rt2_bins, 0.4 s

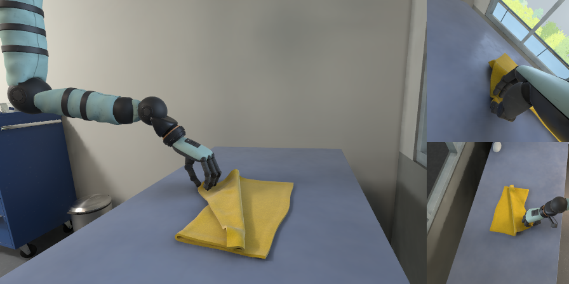R 369 124 756, 1 0 -100, 98 19 1, 17, tips 16 35 122, 22 65 124, 5 68 124, -12 66 122, -32 67 110. Base. Camera 642 -439 993, -37 91 -19, 93 37 -7

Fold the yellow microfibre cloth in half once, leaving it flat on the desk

0 131 129 128 128 128 128 237 128 131 128 128 126 128 128 126 128 128 125 128 129 124 128 128 128 128
